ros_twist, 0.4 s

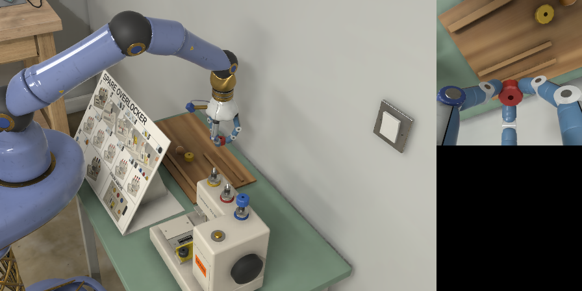R 579 -179 135, 1 0 -100, 93 37 1, 23, tips 0 -18 146, 18 10 146, -17 10 146. Base. Camera -288 -1024 1037, 57 56 -61, 72 -69 4

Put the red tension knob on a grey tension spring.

twist: {linear: {x: -0.111, y: -0.129, z: 0.100}, angular: {x: -0.01, y: -0.01, z: 0.71}}
gripper: {position: 0.009}
thumb: {thumb_x: 0.000, thumb_y: 0.000, thumb_z: 0.000}
index: {index_x: -0.003, index_y: 0.000, index_z: -0.002}
middle: {middle_x: 0.003, middle_y: 0.001, middle_z: -0.002}
cmd_vel: {linear: {x: 0.000, y: 0.000}, angular: {z: 0.000}}
